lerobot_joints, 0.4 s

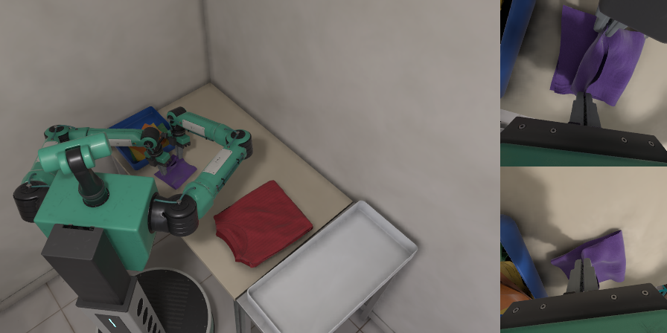R joints 82 24 -98 82 -80 87 94, 583 -89 52, -30 2 -95, -57 -80 16, 3. L joints 74 18 -89 102 -101 82 -120, 485 -37 51, -9 -13 -99, -40 -91 15, 2. Torso joints 641. Base. Camera -599 -552 1543, 61 7 -79, 11 -99 0
{"right_j1.pos": 82.3, "right_j2.pos": 24.1, "right_j3.pos": -97.5, "right_j4.pos": 82.4, "right_j5.pos": -80.1, "right_j6.pos": 86.5, "right_j7.pos": 93.9, "right_grip.pos": 3, "left_j1.pos": 73.5, "left_j2.pos": 18.2, "left_j3.pos": -89.4, "left_j4.pos": 102.1, "left_j5.pos": -100.6, "left_j6.pos": 82.0, "left_j7.pos": -120.3, "left_grip.pos": 2, "t1.pos": 641.2, "forward.pos": 0.0, "left.pos": 0.0, "turn_left.pos": 0.0}

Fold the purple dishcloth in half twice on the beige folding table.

{"right_j1.pos": 81.8, "right_j2.pos": 20.3, "right_j3.pos": -98.1, "right_j4.pos": 76.9, "right_j5.pos": -78.5, "right_j6.pos": 89.3, "right_j7.pos": 93.2, "right_grip.pos": 5, "left_j1.pos": 71.6, "left_j2.pos": 20.8, "left_j3.pos": -88.2, "left_j4.pos": 101.3, "left_j5.pos": -99.3, "left_j6.pos": 79.2, "left_j7.pos": -123.0, "left_grip.pos": 0, "t1.pos": 641.2, "forward.pos": 0.0, "left.pos": 0.0, "turn_left.pos": 0.0}
